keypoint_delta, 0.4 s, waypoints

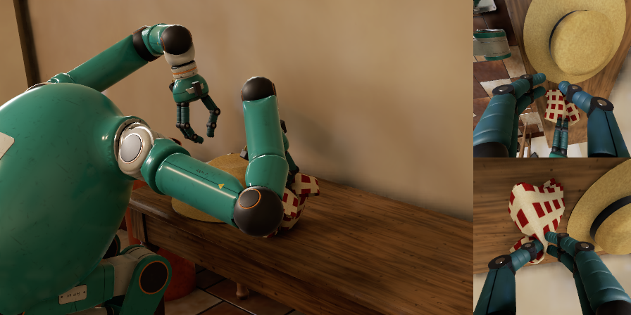R 47 651 1659, 15 94 32, -69 -13 71, 1, tips 0 -21 145, 12 -3 145, -12 -3 145. L -127 582 1803, 18 98 -5, 81 -12 57, 19, tips 0 19 145, 12 -17 147, -12 -17 147. Camera 1243, -3 34 94, 100 8 0

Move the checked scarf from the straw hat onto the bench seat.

R528543471501504483507507477t500508498i500495497m500495497 L500500500503500503496501498t500500500i500500500m500500500
